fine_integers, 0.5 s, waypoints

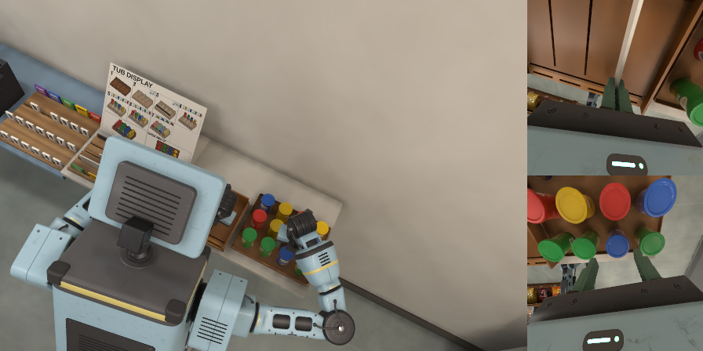R 360 -402 1001, 0 0 -100, 0 -100 0, 63. L 399 -117 931, 8 17 -98, -14 -97 -18, 3. Base. Camera -170 -263 2335, 50 2 -86, 28 -95 14
36022,-40236,100084,31394,7,-43,6306,39944,-11712,93080,-29562,2242,-1040,334,0,0,0

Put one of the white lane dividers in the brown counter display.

36009,-40239,100089,31411,-4,-61,6306,39985,-11726,91148,-29600,2199,-1081,41,-7,-7,1
